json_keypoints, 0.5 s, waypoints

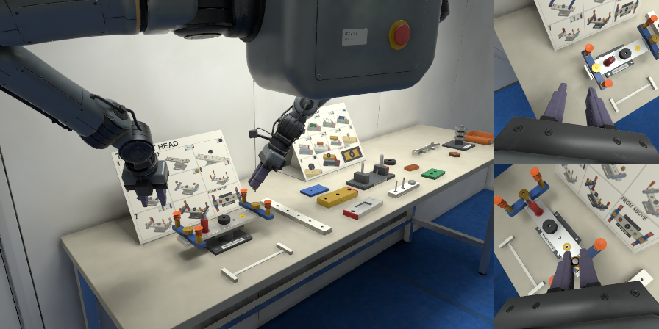R 425 -45 159, 18 53 -83, 95 -32 0, 14. L 308 296 226, 47 -22 -86, -42 -91 0, 34. Base. Camera -585 478 618, 85 -42 -33, -45 -89 -3
{"right": {"points": [403.3, -108.7, 258.7, 408.6, -39.4, 159.4, 441.3, -50.3, 159.5]}, "left": {"points": [252.1, 321.8, 328.5, 296.7, 271.1, 225.6, 319.5, 320.6, 225.5]}, "base": [0.0, 0.0, 0.000]}

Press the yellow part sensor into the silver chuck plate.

{"right": {"points": [372.5, -51.0, 235.3, 402.4, 12.7, 137.6, 419.3, 1.7, 137.7]}, "left": {"points": [252.1, 322.2, 328.6, 296.8, 271.7, 225.7, 319.5, 321.1, 225.7]}, "base": [-0.1, 0.2, 0.000]}
